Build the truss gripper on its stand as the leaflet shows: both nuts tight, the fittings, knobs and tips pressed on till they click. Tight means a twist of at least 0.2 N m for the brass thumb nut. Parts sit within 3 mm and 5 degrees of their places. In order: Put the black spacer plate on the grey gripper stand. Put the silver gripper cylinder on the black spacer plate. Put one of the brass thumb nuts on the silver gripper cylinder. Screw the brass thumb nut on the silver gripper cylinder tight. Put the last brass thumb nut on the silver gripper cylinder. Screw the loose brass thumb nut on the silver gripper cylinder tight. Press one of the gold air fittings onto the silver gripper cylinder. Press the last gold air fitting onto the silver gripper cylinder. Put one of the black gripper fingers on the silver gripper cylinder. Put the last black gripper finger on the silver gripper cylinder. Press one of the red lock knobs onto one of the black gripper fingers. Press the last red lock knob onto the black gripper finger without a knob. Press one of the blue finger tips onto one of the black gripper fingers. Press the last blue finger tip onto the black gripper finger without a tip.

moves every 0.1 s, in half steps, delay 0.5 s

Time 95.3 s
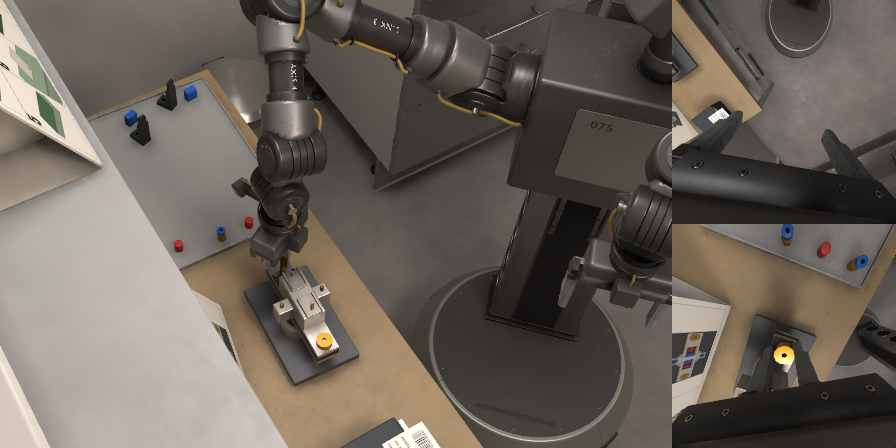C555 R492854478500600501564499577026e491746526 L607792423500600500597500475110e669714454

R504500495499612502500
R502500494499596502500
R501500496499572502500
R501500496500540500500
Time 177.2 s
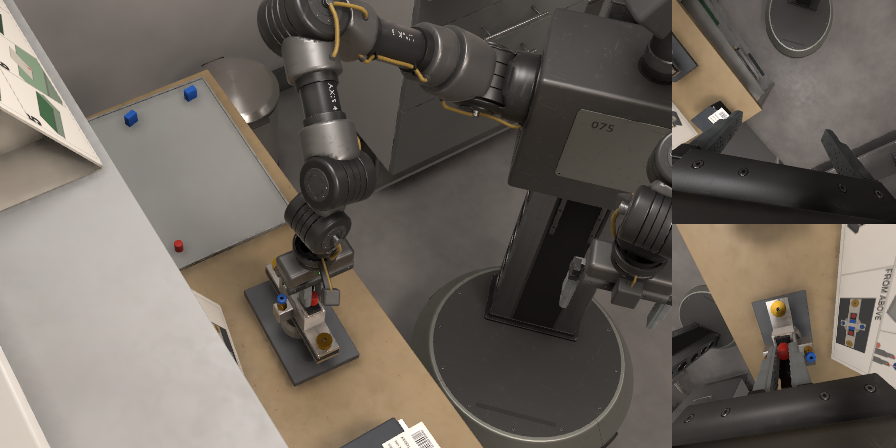C555 R506839452500600500412500452015e499739507 L607792423500600500597500475110e669714454

R499502502
R500506500
R502510501
R502512501
R500512500
R499510502
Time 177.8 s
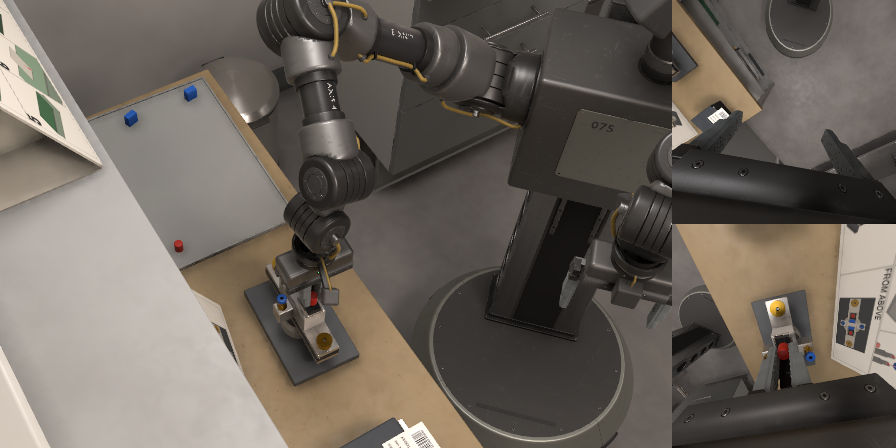C555 R506839452500600499412500452015e498740508 L607792423500600500597500475110e669714454

R499510502
R499510502
R498510499
hold
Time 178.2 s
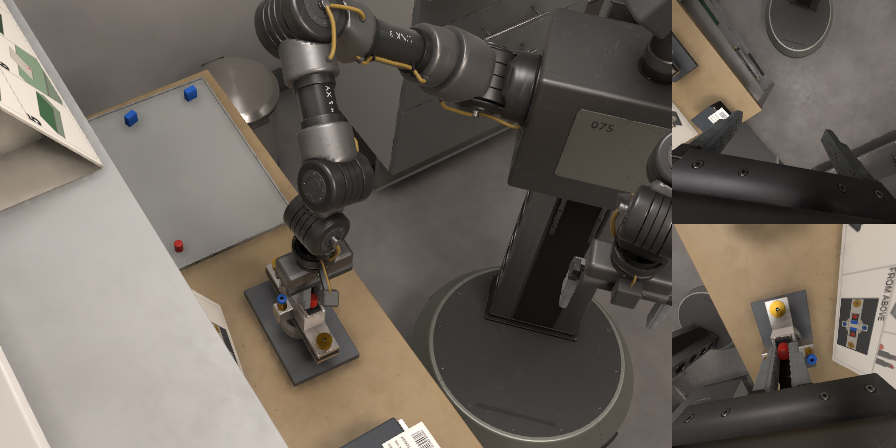C555 R506841452500600499412500452015e498741507 L607792423500600500597500475110e669714454

hold
hold
R498504501
R498500501
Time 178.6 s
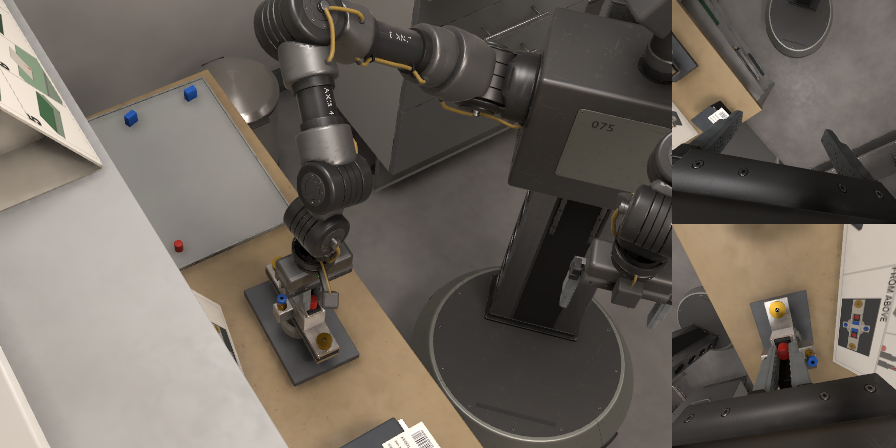C555 R506842452500600499412499452015e497741507 L607792423500600500597500475110e669714454

hold
hold
hold
R498498501
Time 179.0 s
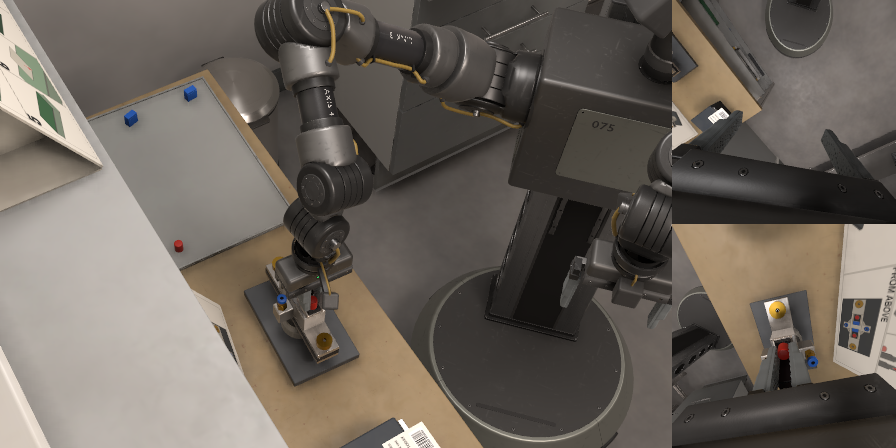C555 R506842452500600499412500452015e498741506 L607792423500600500597500475110e669714454

R498496501
hold
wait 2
R499500502500500500500
hold
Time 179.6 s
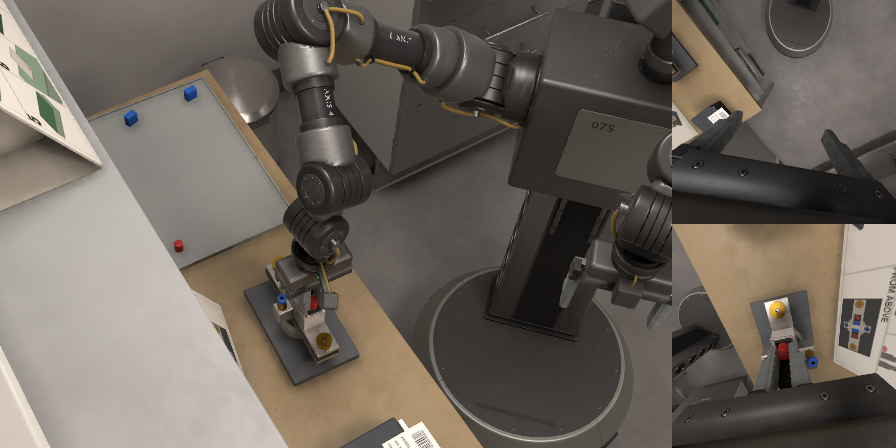C555 R506842452500600499412500452015e498741507 L607792423500600500597500475110e669714454

hold
hold
R500500500
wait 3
R500500500500500500515
R500500500500500500509
hold
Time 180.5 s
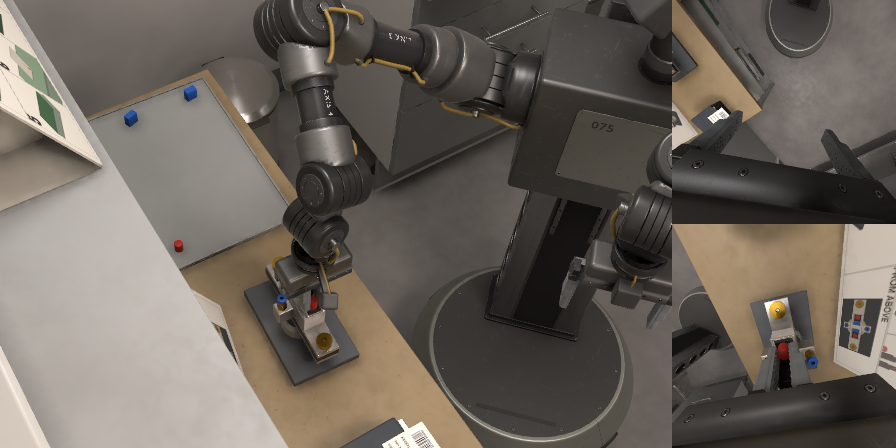C555 R506842452500600500412500452015e498741506 L607792423500600500597500475110e669714454

hold
hold
hold
R499468502
R498436501500502500500
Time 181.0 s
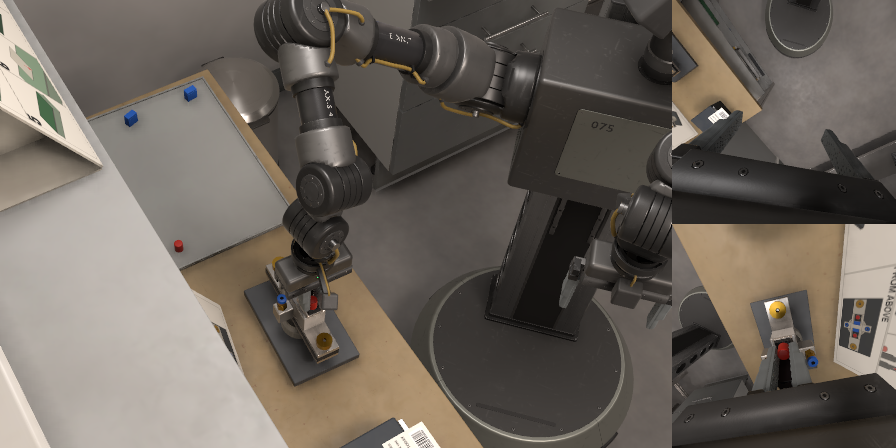C555 R506842452501600500412500452024e498741506 L607792423500600500597500475110e669714454

R494406500499510502500
R484402504500520500500
R456422511500534500500
R424456521500548500506
R401500527502560501500
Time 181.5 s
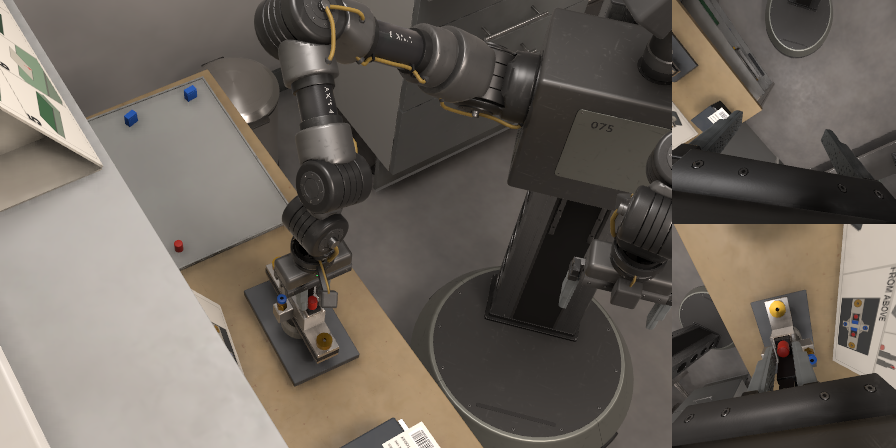C555 R505836452501600500412500453024e499738509 L607792422500600500597500475110e669714454

R397532534502566501500
R403552542502568501500
R413556551500570500500
R422554557499572502500e457558542
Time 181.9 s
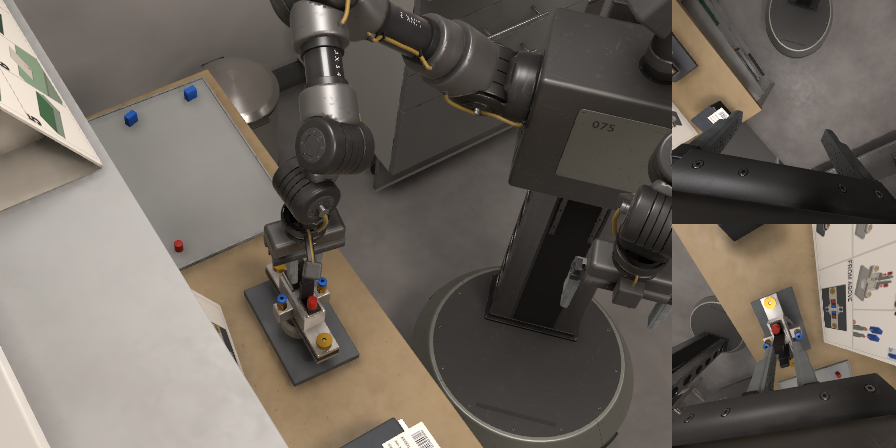C555 R497821454500600499404500473024e502733515 L608792423500600500597500475110e669714454

R427554561499572502500e461560545
R431554564502572501500e465558544
R433558565502572501500
R436556568501572502500e478546544
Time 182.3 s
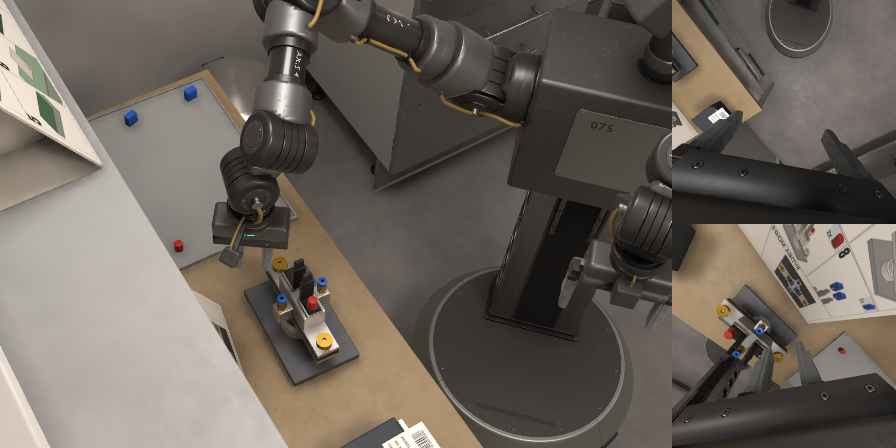C555 R478829462501600500402501518030e495741520 L607792422500600500597500475110e669714454

R439556572499570502500e483540545
R440556575499566502500e483546545
R443558572500560500500
R452560562502550501500
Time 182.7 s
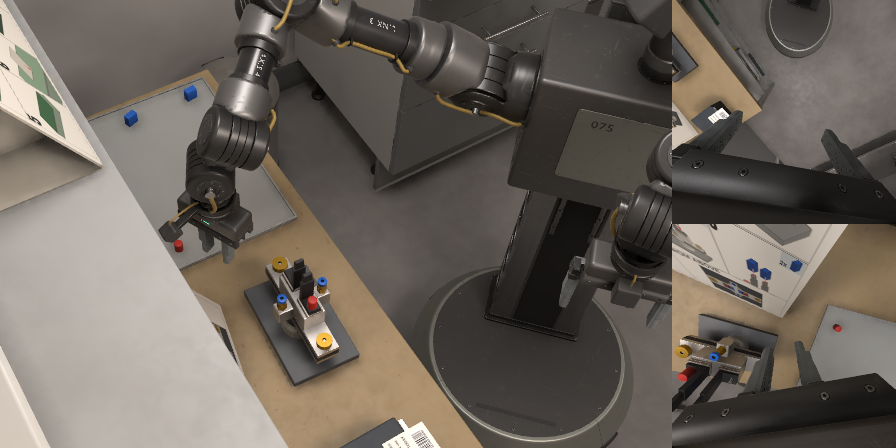C555 R464840474501600500423501564030e487752529 L607792423500600500597500475110e669714454

R463560552502540501500
R476554533501528502500
R486546519499518502500
R494526509
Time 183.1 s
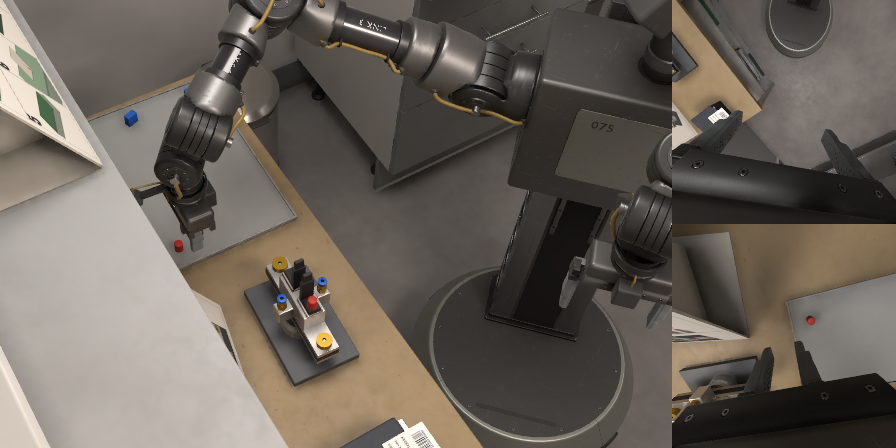C555 R452851489500600499459501591030e484762538 L607792423500600500597500475110e669714454

R499510502500504500500
hold
hold
hold
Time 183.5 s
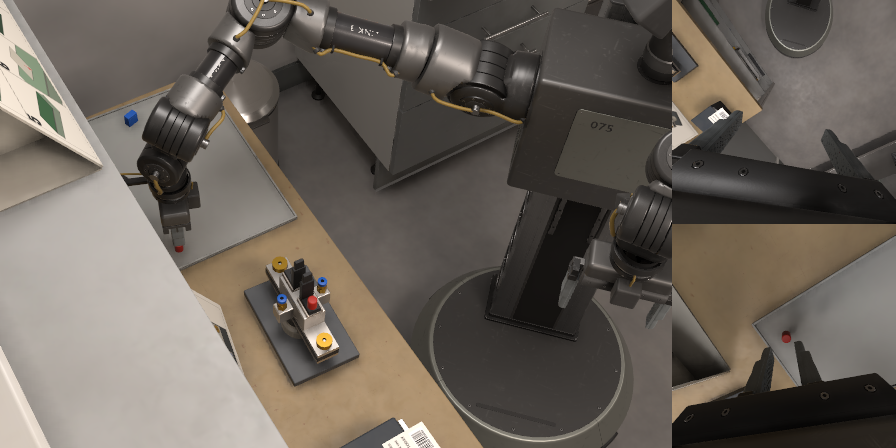C555 R446862496500600500480500598030e482771542 L607792423500600500597500475110e669714454

R502518501
R504538499
R504544501
R500532500
